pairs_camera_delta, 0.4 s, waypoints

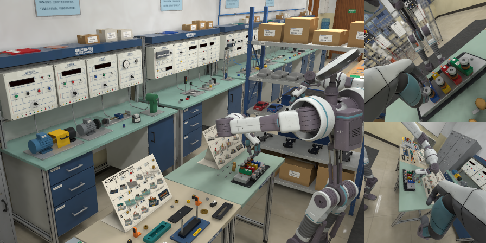R 883 -111 2635, 0 94 34, -93 12 -34, 22, tips 24 29 133, 25 88 135, 9 54 92. L 505 238 2466, 1 94 34, -73 -22 64, 11, tips 16 -42 152, 34 -76 155, 9 -69 153. Base. Camera 1169, 0 -94 -34

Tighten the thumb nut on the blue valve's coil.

R: position x=+0 y=+0 z=+0 grip=+1 thumb thumb_x=+0 thumb_y=+0 thumb_z=+0 index index_x=+0 index_y=+0 index_z=+0 middle middle_x=+0 middle_y=-1 middle_z=+0 | L: position x=-2 y=+0 z=-1 rotation rx=+0.1 ry=+11.1 rz=+4.5 grip=-11 thumb thumb_x=+10 thumb_y=-22 thumb_z=-7 index index_x=-3 index_y=+19 index_z=-7 middle middle_x=+0 middle_y=+4 middle_z=-2 | base forward=+0 left=+0 turn_left=+0.0
